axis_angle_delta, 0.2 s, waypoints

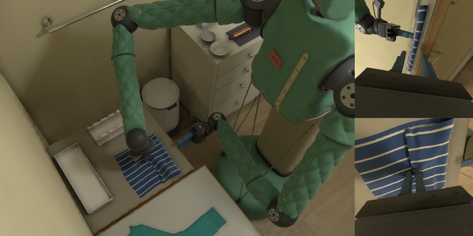R 651 -166 821, -16 0 -99, -99 -1 16, 10. L 492 -146 816, 100 1 -5, -5 1 -100, 41. Base. Camera 908 455 2224, -29 -44 -85, -84 55 0

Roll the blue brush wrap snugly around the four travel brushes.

right position: 0.0 -0.1 -0.4
left position: 0.0 0.0 0.0
